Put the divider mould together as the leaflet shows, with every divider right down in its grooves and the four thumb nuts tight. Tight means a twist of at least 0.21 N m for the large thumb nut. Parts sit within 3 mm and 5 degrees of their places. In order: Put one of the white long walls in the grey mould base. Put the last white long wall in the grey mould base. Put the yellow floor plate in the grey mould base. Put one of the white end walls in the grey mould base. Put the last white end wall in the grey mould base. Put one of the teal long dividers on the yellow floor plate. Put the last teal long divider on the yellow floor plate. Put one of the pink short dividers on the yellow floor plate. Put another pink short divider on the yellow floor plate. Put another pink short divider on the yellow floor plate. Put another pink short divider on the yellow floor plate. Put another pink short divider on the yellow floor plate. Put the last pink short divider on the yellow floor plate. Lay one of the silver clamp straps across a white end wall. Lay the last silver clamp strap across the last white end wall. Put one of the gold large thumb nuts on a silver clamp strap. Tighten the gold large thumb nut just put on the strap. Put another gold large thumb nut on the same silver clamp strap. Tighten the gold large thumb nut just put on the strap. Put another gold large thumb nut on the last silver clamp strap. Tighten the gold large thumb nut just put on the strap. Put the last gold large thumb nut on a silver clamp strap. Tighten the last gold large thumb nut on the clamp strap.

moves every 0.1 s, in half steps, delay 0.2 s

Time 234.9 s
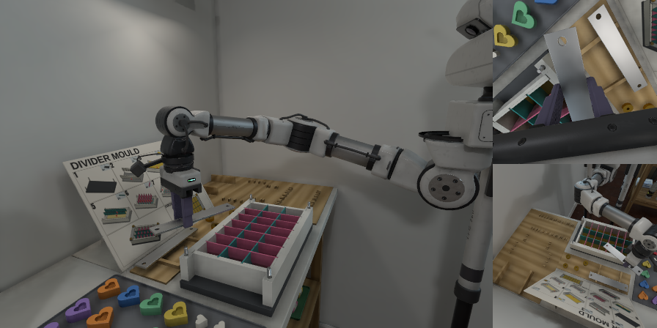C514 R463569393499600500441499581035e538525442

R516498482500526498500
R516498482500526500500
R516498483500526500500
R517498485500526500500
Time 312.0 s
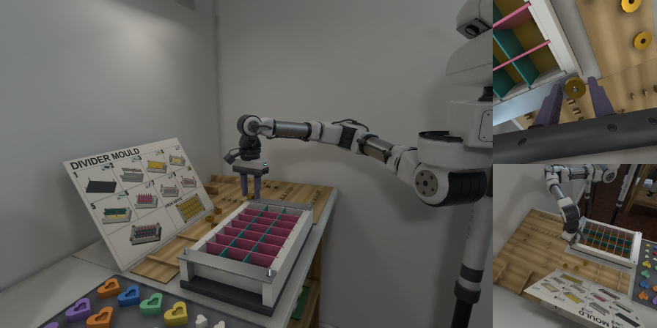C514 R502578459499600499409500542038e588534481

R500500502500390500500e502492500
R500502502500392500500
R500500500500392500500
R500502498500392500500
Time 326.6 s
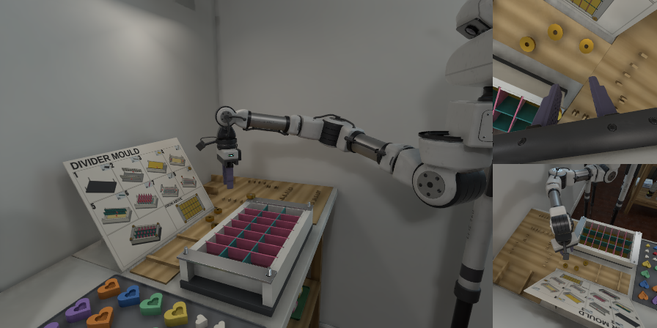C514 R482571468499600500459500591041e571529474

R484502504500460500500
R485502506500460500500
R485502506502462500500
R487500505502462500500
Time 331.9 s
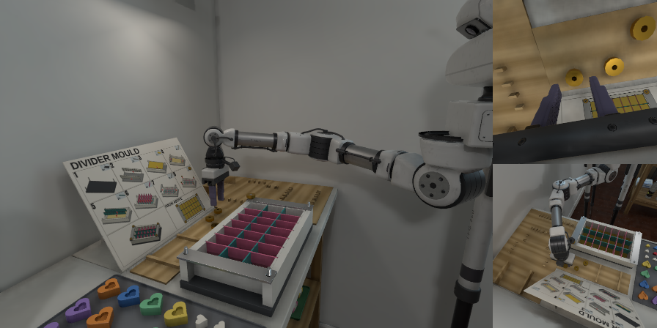C514 R472588472500600499462499407042e562540470

hold
hold
hold
R500510502500498500500
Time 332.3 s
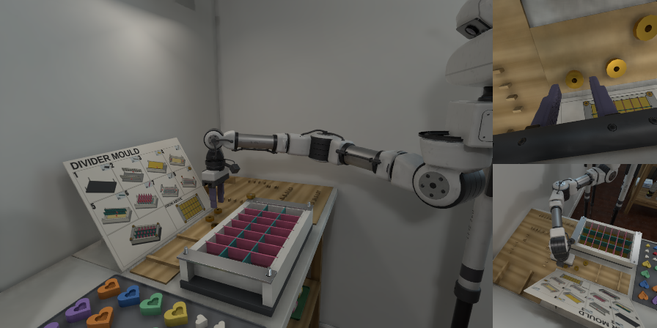C514 R472590472500600499462499407042e562540470

R501520504500496500503
R500528502500496500500
R500528498500496500500
R500524498500496500500
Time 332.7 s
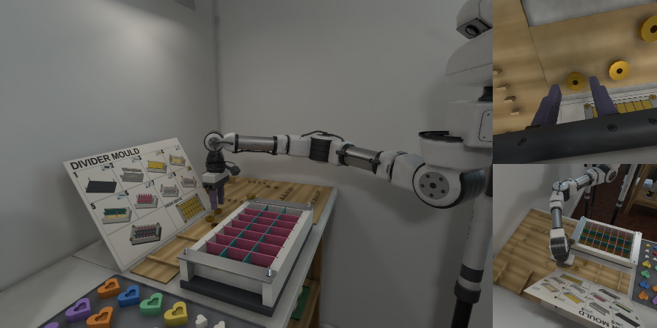C514 R472593472500600499464499407042e563542471

R500516500500498500495
hold
hold
R500500500500500500504
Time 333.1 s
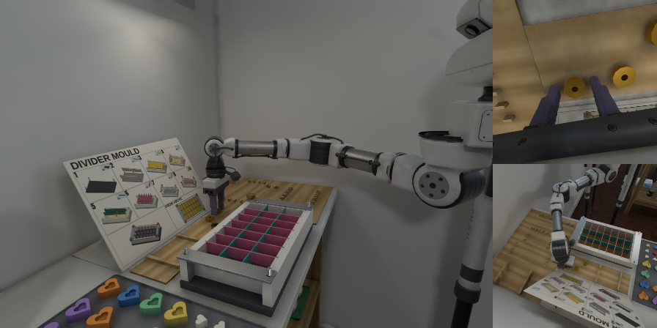C514 R472597472500600499466499406045e563544471

R500500500500498500504
R500500500500500500504
R500500500500500500504
R500500500500500500504
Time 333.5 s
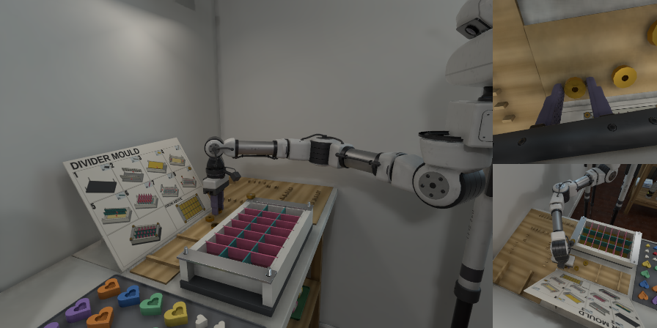C514 R472597472500600499466499406033e563544471

R500500500500500500504
hold
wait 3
R500492500
R500480502
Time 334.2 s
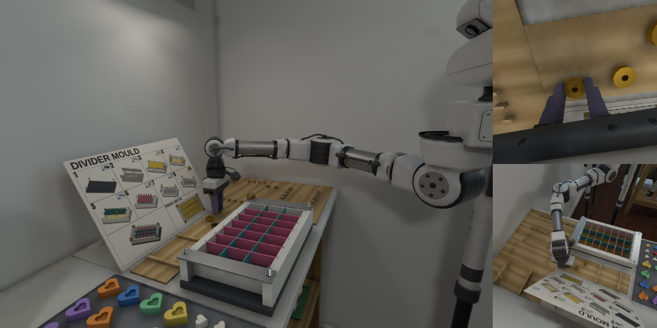C514 R472597472500600499466499406028e563544471

R500464502500498500500
R500454500
R498442500500496500500
R498436500500492500500
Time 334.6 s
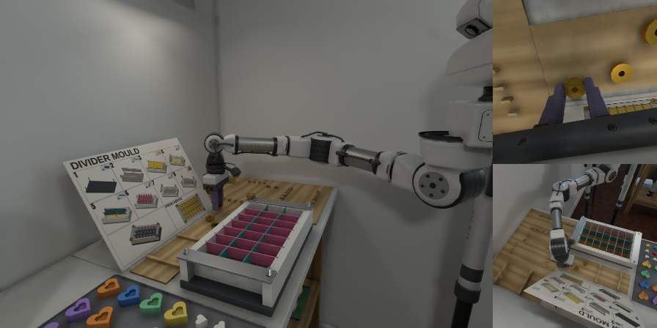C514 R472591473500600499467499406028e562541471

R498432499500490500500
R503434495500490500500
R509438494500488500500
R518448491502486500500
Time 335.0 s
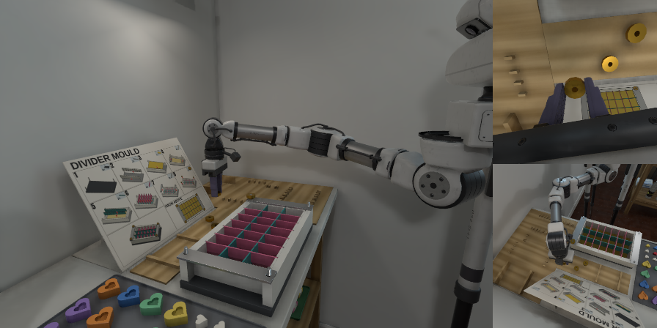C514 R472577472500600499473499404028e561534469

R539468484500486500500e534494520
R562488474500486500500
R577500468500486500500
R580500465500486498500
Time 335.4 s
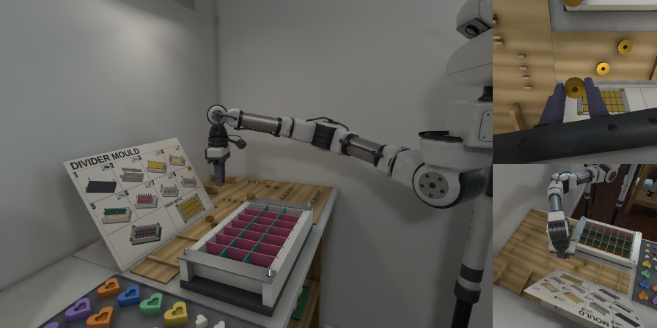C514 R480570469499600500482500402028e568531473

R579500468498486499500e573484527
R579500470498486499500
R581500469500486498500e571484521
R581500463500486498500
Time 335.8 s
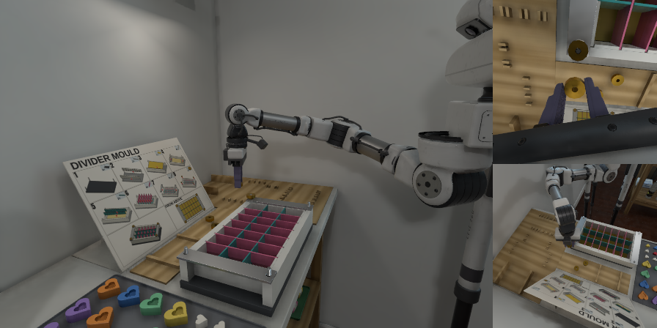C514 R496570462500600500492500400028e583529479

R581502461498486499500
R579506462498486499500
R580504464500486498500
R580502464500486500500
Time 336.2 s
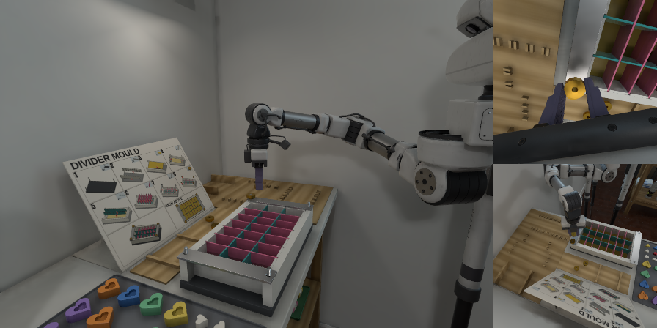C514 R515570454500600500504500400028e597529483

R577500462498486500500
R575498463498486499500
R570498466500486498500
R566500469500488498500
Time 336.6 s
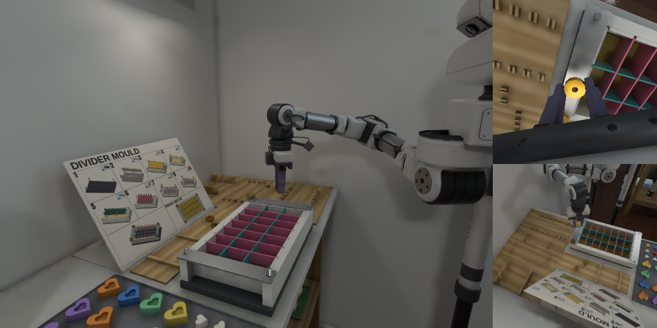C514 R530570447500600500514500401028e609531484

R557500473500490498500
R548500478500490498500
R536502481
R527506485498496500500
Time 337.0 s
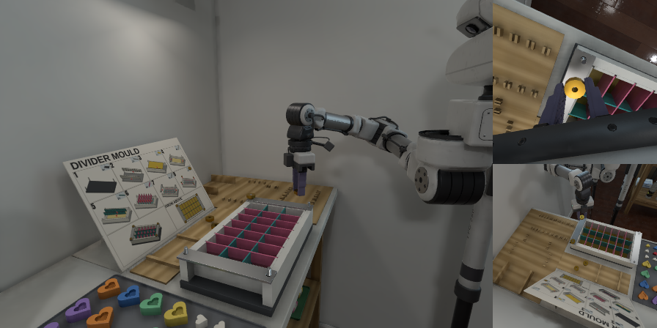C514 R540570442500600500521500402028e617532484

R518506489
R513508493
R507510496
R506512499e508500498
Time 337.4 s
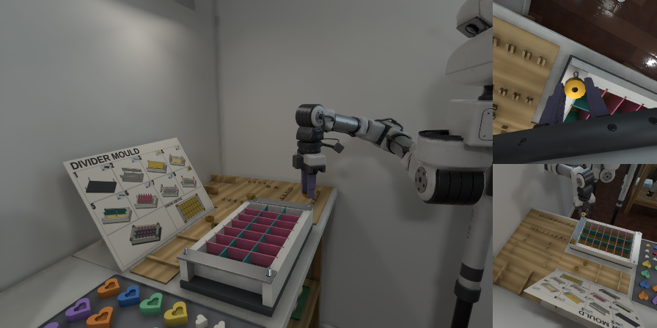C514 R545571440500600500522499403028e621533484

hold
hold
hold
hold
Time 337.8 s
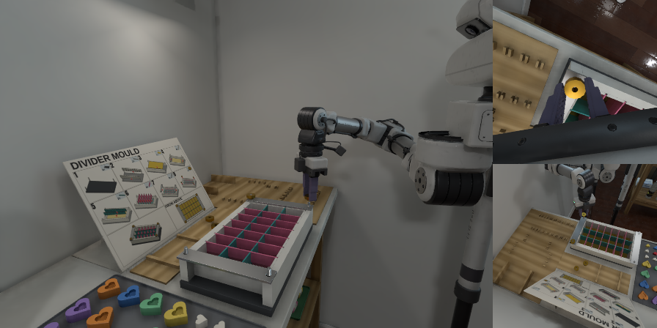C514 R546573439500600499522499403028e622533484

R500504500
R500506500
R500506500
R500506500
R500506500
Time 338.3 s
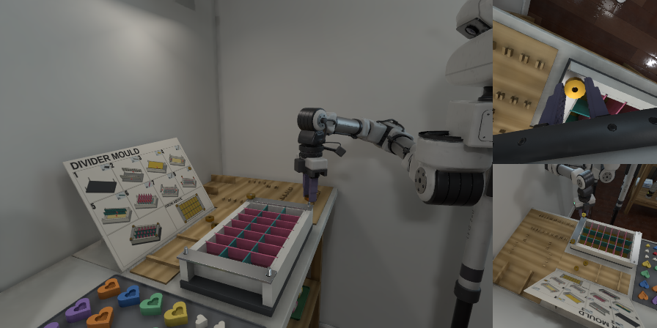C514 R546574439500600499522499403028e622534484

R500506500
R500506500
R502508500
R502510500
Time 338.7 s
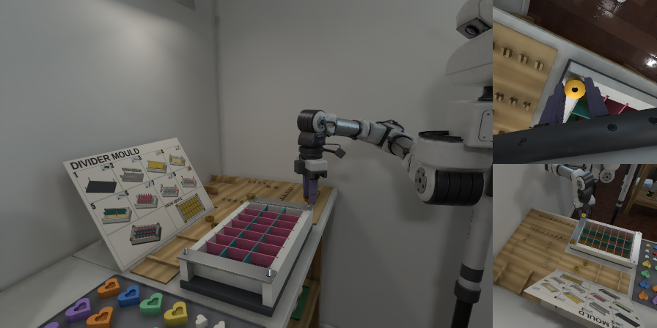C514 R546575439500600500522500403027e622535484

R500508500500500500504
R500506500
R500506500
hold
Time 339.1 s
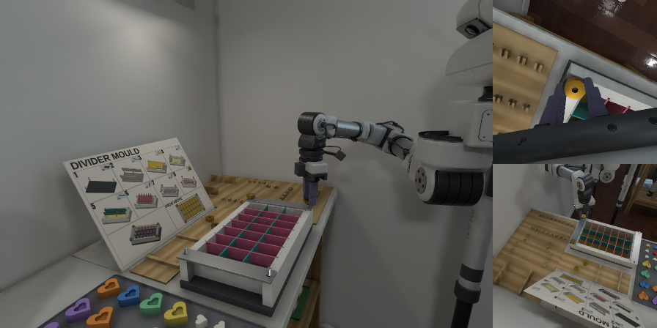C514 R546577439500600500522500402027e622536484

hold
hold
hold
R500500500500518500500
R500500498500540500500
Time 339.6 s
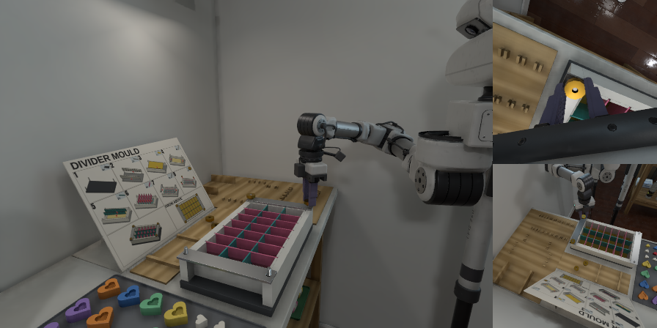C514 R546577440500600500522499402027e622536484

R500500498500566500500
R500500498500586500500
R500500498500596500500
R500500498500598500500e510454489
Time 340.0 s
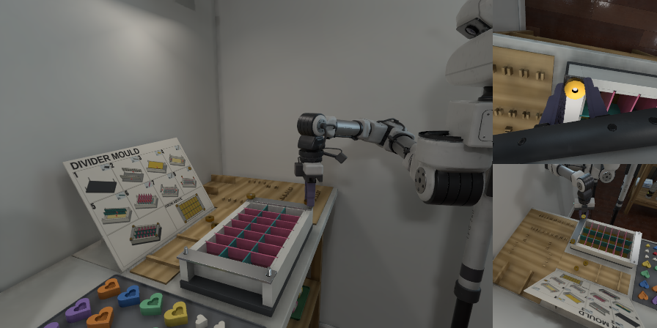C514 R546577439500600500480500402027e623531483

R500500498500598500500
R498500499500600500500
R498502499500598500500
R498502499500594500500
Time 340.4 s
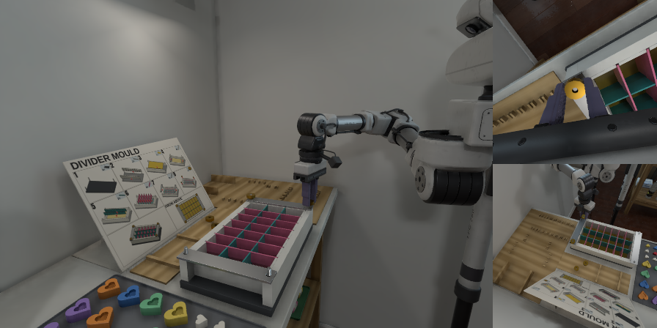C514 R545577439500600500421500438027e625522481

R498502500498578500500
R498500500498558500500e502486493
R498500500500532500500
hold
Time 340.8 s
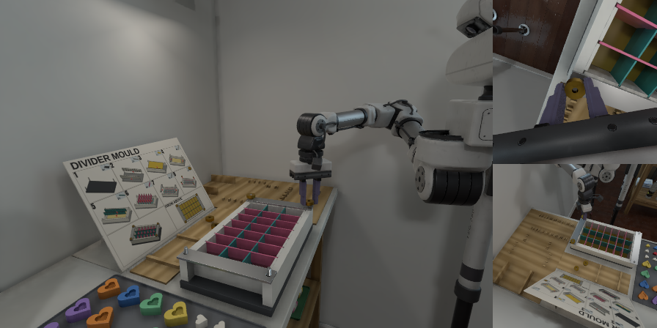C514 R545577439500600499401499490027e626516479

hold
hold
R498500500500520500500
R498500500500544500500e497510503
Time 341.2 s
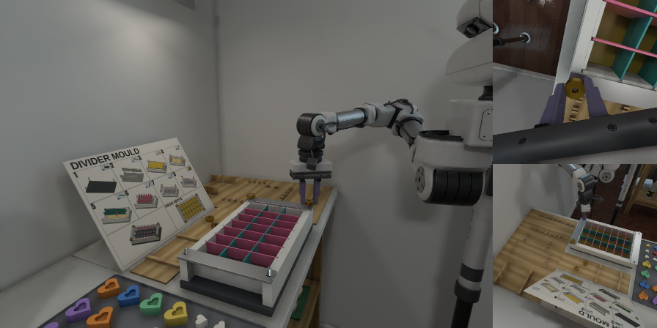C514 R545577439500600499400500496027e626516479

R498500500500572500500e497512505
R498500499500592500500e497512505
R498500499500604500500e498500500
R498500500500608500500e499506502
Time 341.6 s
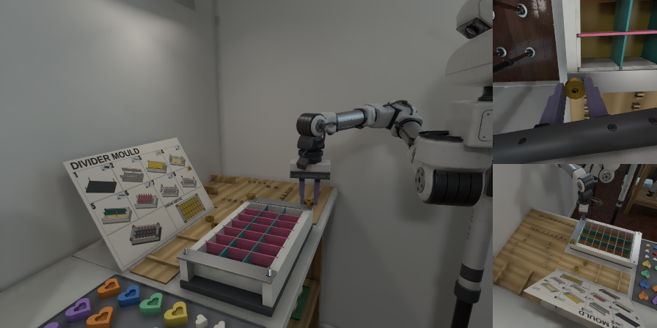C514 R545577439499600500413499549027e626517479

R498500500500608500500e500500500
R498500500500608500500e501492498
R500500500498610500500e502498500
R500500500498610500500e502496500
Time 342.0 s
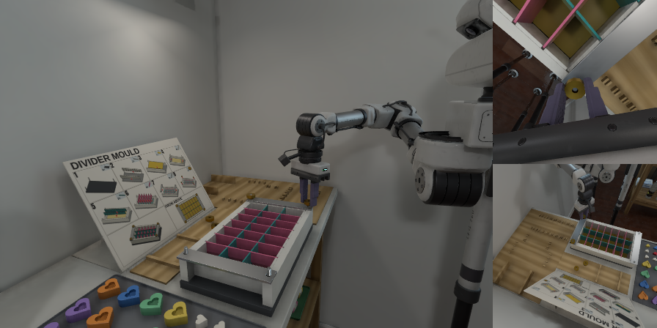C514 R544577439499600500471500596027e626517479

R500500500500608500500e500504502
R500500500500608500500e500500500
R500498500498608500500e500508502
R500498500500610500500e502500500
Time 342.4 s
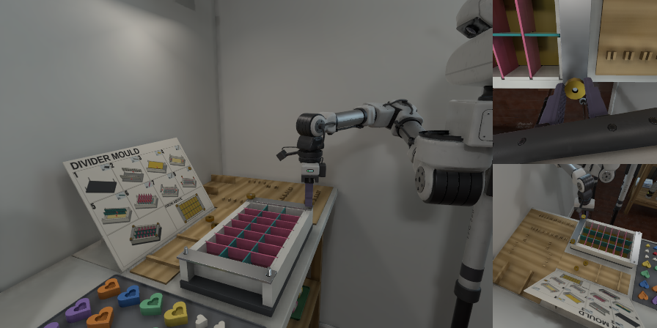C514 R544577440500600501538500593027e626517479

R500498500500610500500e500506502
R500498500498608500500
R500500500500608500500e500500500
R500500500500608500500e502496500
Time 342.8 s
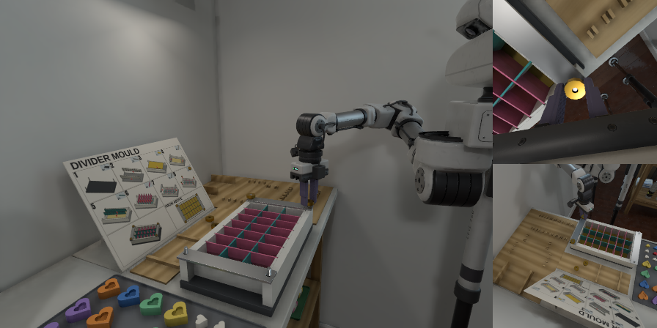C514 R545577440500600500595500531027e627516479

R500500500498608500500e499510504
R500500500500604500500e502496500
R500498498500586500500
R500498498500562500514
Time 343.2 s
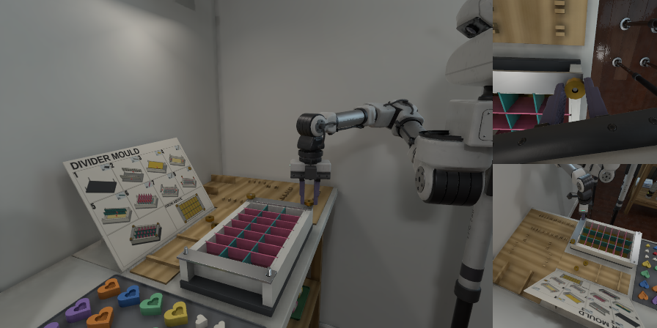C514 R545577440500600500594500466027e627516479

R500498498500534500511
hold
R498498499
hold
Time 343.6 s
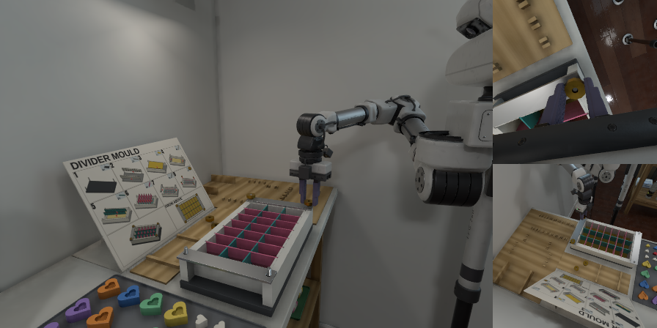C514 R545577440501600500580500440027e627513477

R500500500
hold
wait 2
R500500500500478500500
R500500500500452500500
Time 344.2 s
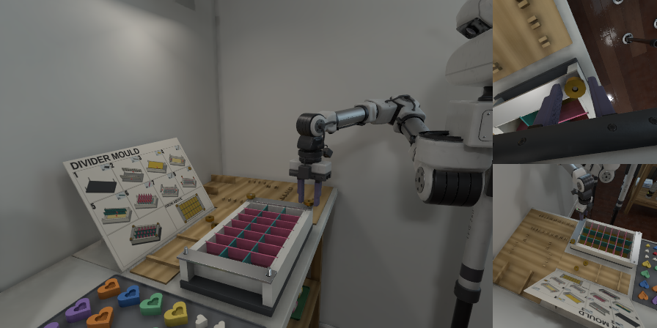C514 R545577440500600500580500440038e627513477

R500500500500424500500e494542516
R498502500500402500500
R498502500500390500500
R500500500500386500500
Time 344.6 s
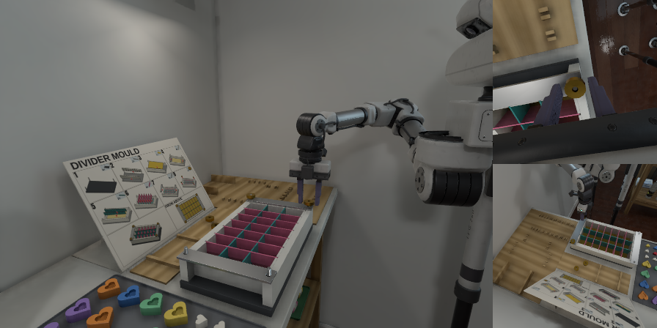C514 R545577440500600500597500476038e626520480

R502500500500386500500
R502502501500386500500
R500502500500386500500
R500500500500386500500e495518505
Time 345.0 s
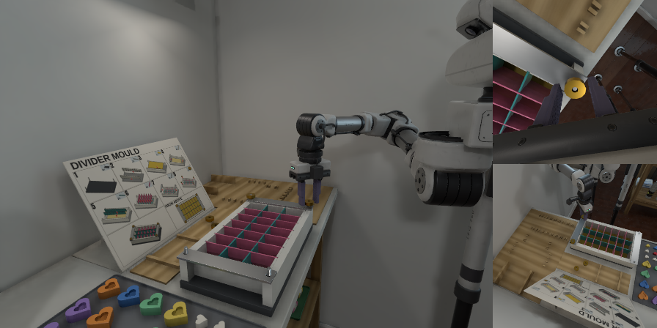C514 R545577440500600500585500553038e624529483

R500500500500386502500e496510501
R500500500500386502500e502498500
R500502500500386500500e500500500
R500500500502386500500
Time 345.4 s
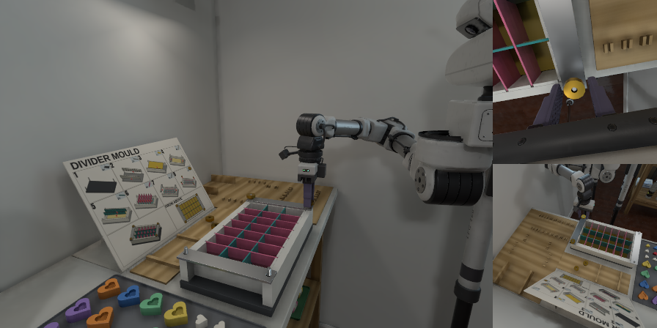C514 R545578440499600500519500598038e623533484

R502500500500386500500e500502500
R500500500500386500500e500502500
R500500500500386500500e502494500
R500500498500386500500e500500500
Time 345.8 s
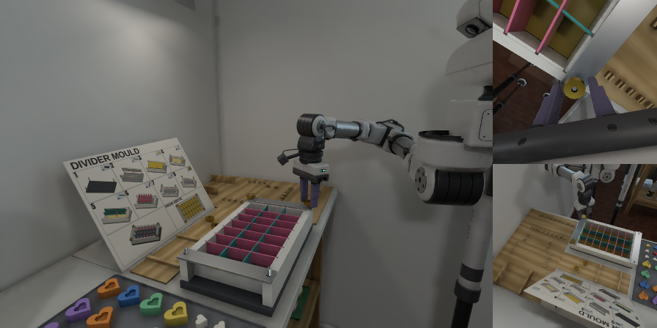C514 R545578440499600500434500575038e623533484

R500500500500386500500e500502500
R500500500500386500500e502498500
R500500500500386500500e498504500
R500500500500386500500e502492500
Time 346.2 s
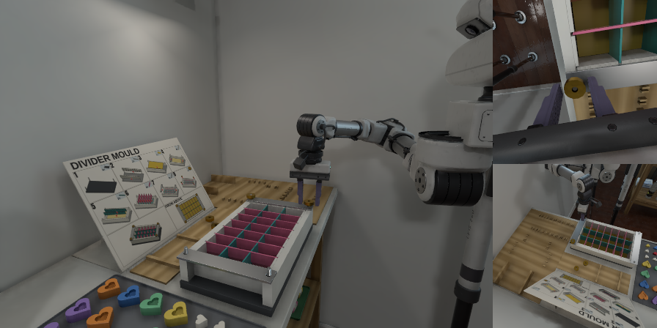C514 R545578439500600499401500514038e623533484

R500500500500384500500e500502500
R500500500500386500500e502496500
R500502500500386500500e500502500
R500500500500386500500e498502500
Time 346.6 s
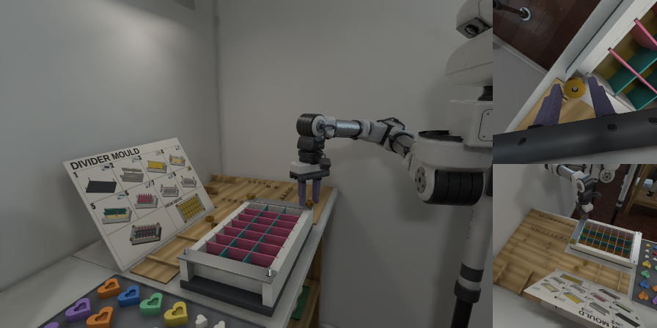C514 R545578439500600499422499437038e623533484

R500500500500386500500e502496500
R500500500500392500500
R500500500500410502500e497516503
R500502500500434502500
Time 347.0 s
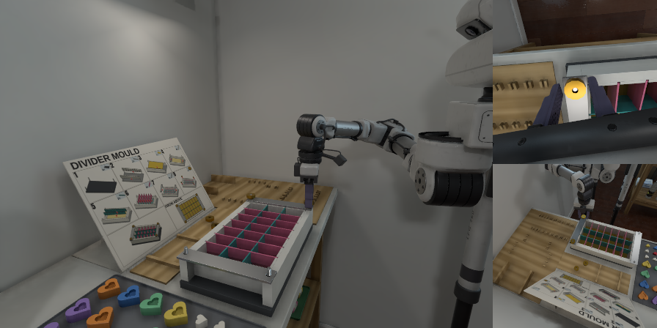C514 R545578439500600499491499400038e623533484

R500500500502464500500
R500500500
hold
R500500500500500500494
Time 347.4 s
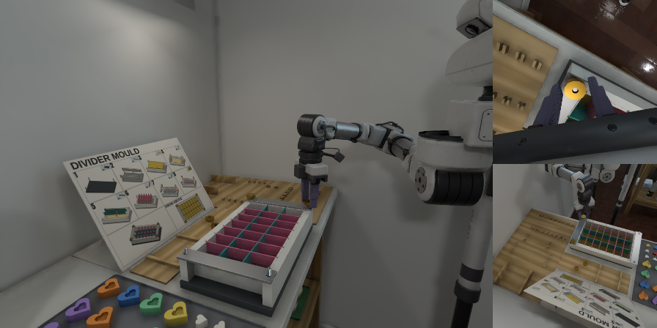C514 R545578440500600500531500405038e622536484

hold
hold
hold
R500500500500502500494
hold
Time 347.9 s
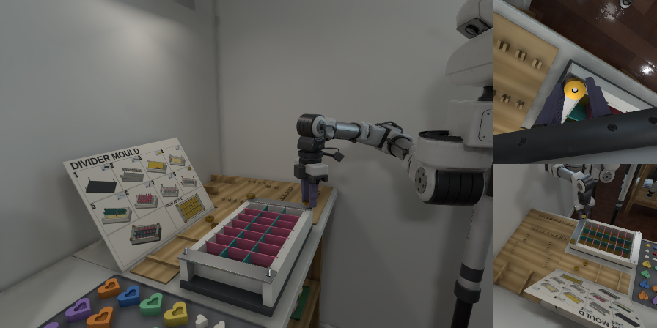C514 R545578440500600500531500405032e622536484

R500500500500500500494
hold
R500500500500504500500
R500500502500520500500
R500500502500544500500
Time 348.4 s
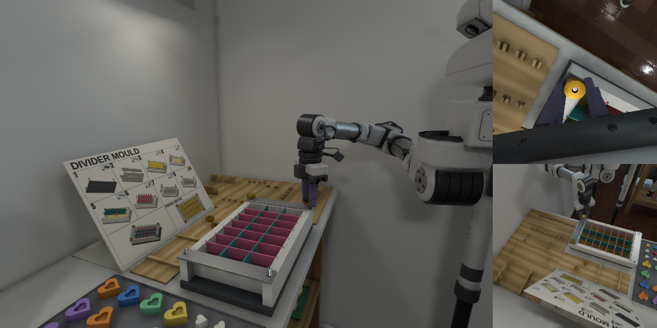C514 R545578439500600500531500405029e622536484

R498500500500572500500
R498500500500594500500
R498500500500604500504
R498500500500608500500
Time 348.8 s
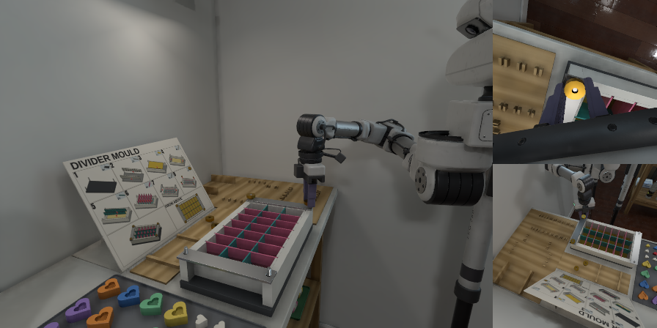C514 R545578439501600500494500400027e623531483

R498500500500610500500e516452488
R499500502500610500500
R499500502500608500500
R499498502500608500500
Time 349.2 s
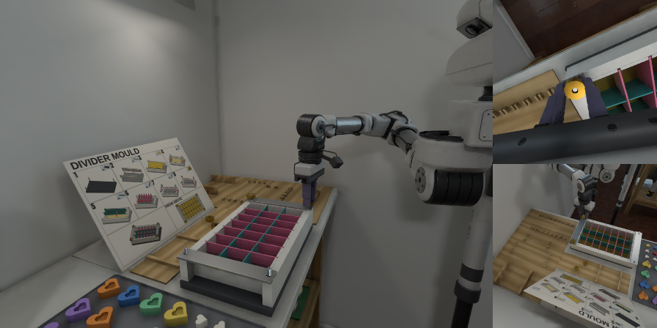C514 R545578439500600499427500432027e625522481

R499500502500610500500e505484495
R499500502500610500500
R499500502500610500500e500502500
R499500502500610500500e500496498
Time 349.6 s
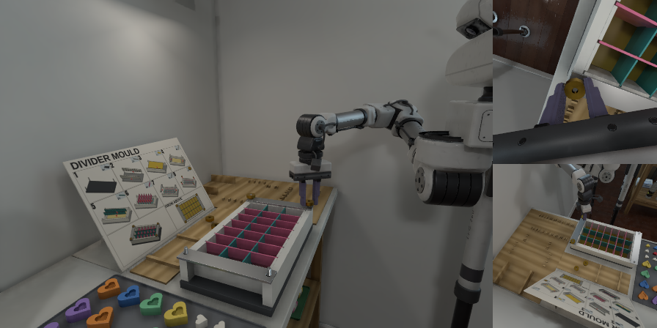C514 R545578439500600499400500502027e626517479

R499500502500610500500e499508504
R500500502500608500500e500496500
R500500502500608500500e499508502
R500500502500608500500e501496498
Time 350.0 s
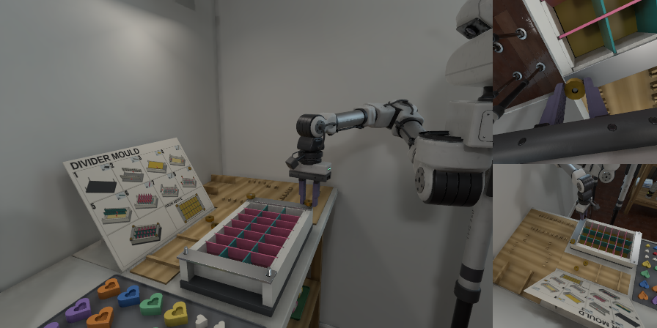C514 R545578439499600499430500572027e626517479

R500500502500608500500e499508502
R502500500500610500500e500496498
R502500500500610498500e500498498
R502500500500608498500e501494496
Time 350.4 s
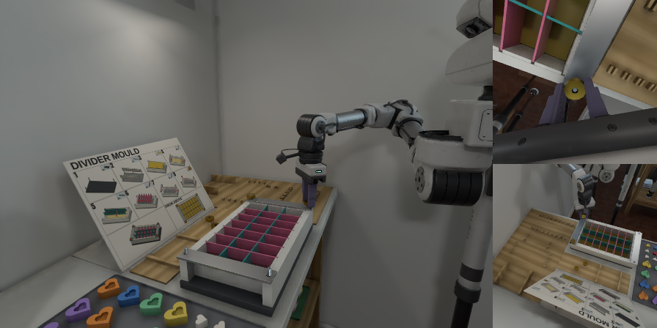C514 R545578440499600500499500600027e626517479

R502498500500608500500e500504500
R502498500500608500500e500500500
R500498500500608500500e499504502
R500498500498608500500e500500500
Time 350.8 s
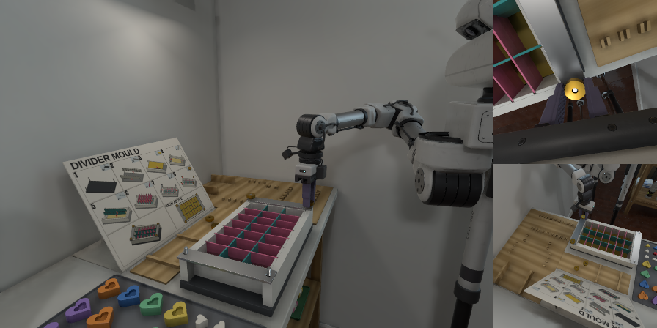C514 R545578440499600501570500572027e627517479

R500500500498608500500e501490498
R500500500500608500500e500496500
R500500498500608500500
R500500498498604500500e503472487
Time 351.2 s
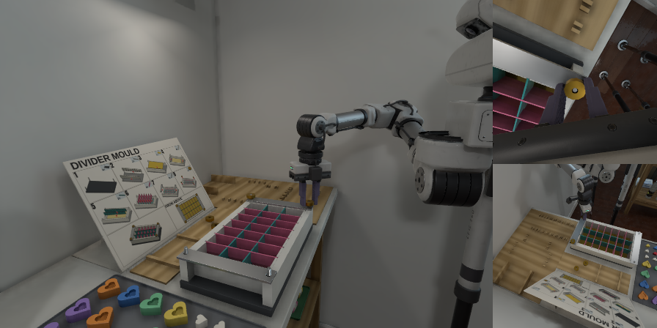C514 R545578440500600501600500503027e627516479

R500500498500584500500
R500500498500562500515
R498502499498534500511
hold
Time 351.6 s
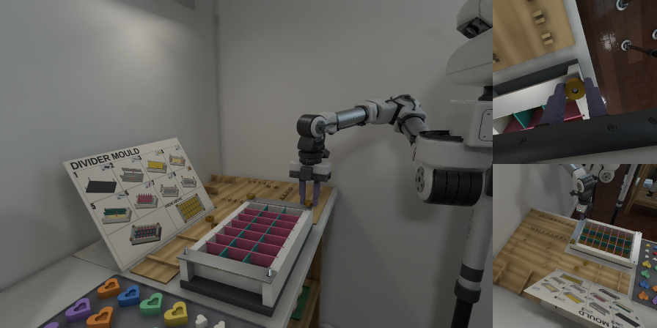C514 R545578440500600501581500441027e627510476

hold
R500500498500500500500
hold
hold
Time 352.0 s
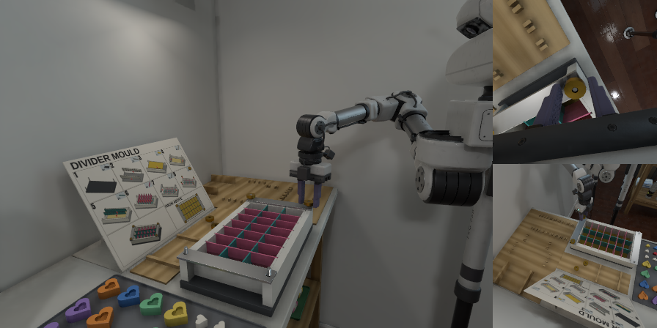C514 R545578439500600500574500433038e627509476

hold
hold
R500502502500478500500
R500502502500454500500
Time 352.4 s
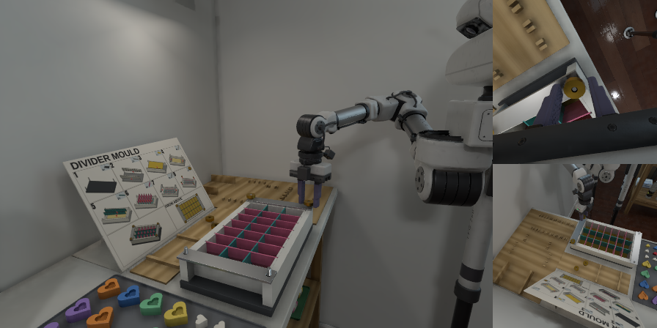C514 R545578439500600500574500433038e627509476

R500500502500426500500
R500500500500408500500e493548520
R500500498500396500500
R498500500500392500500
